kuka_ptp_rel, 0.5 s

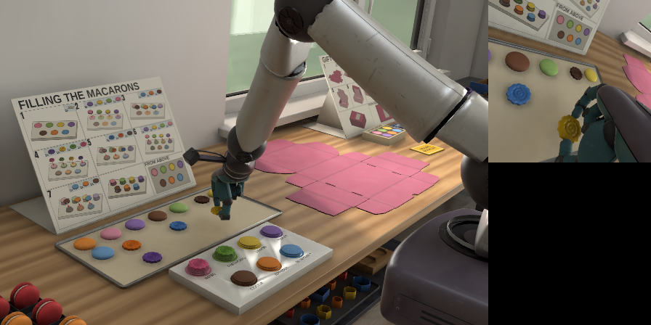R joints -14 59 -27 92 -31 3 72, 637 -101 46, 1 0 -100, 80 -60 1, 19, tips 17 24 106, 17 71 107, 7 44 64, -9 41 57, -21 40 52. Torso joints 730. Camera -111 797 599, 57 -74 -34, -77 -63 7

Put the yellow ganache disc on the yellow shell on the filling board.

PTP_REL {A1 -12.24, A2 0.33, A3 -9.59, A4 14.73, A5 7.12, A6 -8.87, A7 3.19}
GRIP(4.3)
SET_middle({middle_x 0.0, middle_y 1.0, middle_z -0.4})
SET_ring({ring_x -0.6, ring_y 2.5, ring_z -1.4})
SET_little({little_x -0.3, little_y 0.9, little_z -0.7})
